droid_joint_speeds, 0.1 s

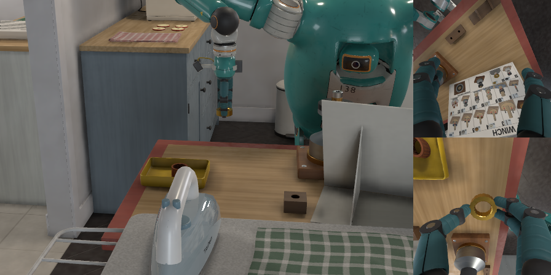R joints 95 122 -83 130 103 -74 -145, 315 -426 140, 0 0 -100, -99 10 0, 35, tips 0 -26 145, 12 26 146, -12 26 146. L joints 117 61 -65 95 -71 106 106, 479 151 303, 0 0 -100, 75 67 0, 126, tips 0 75 145, 12 -74 147, -12 -74 147. Torso joints 435. Camera 1777 -532 610, -93 4 -35, 4 100 0

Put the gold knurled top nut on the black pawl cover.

[0.18, -0.24, 0.33, 0.06, 0.22, -0.35, 0.03, 0.84, 0.000, 0.000, 0.000, 0.000, 0.000, 0.000, 0.000, 0.000, 0.000, 0.00, 0.00, 0.00, 0.00, 0.00, 0.00, 0.00, 0.00, 0.000, 0.000, 0.000, 0.000, 0.000, 0.000, 0.000, 0.000, 0.000, 0.000]
